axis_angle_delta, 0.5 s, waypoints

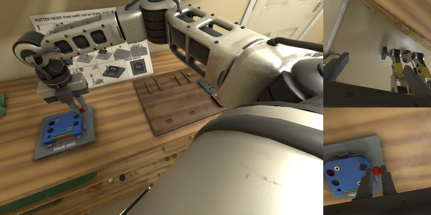R 494 -48 74, -1 0 -100, -36 -93 0, 16. L 310 342 224, 0 0 -100, -7 -100 0, 110. Base. Head -44 51. Camera 95 -53 430, 46 -43 -78, -69 -72 0

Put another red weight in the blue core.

right position: 1.4 3.0 -1.8; rotation: -0.03 -0.76 -0.64 0.5; gripper: 0.0
left position: 0.0 0.0 0.0; rotation: -0.99 0.13 -0.04 0.1
base: 0.0 0.0 0.0
head: 0.2 -0.1
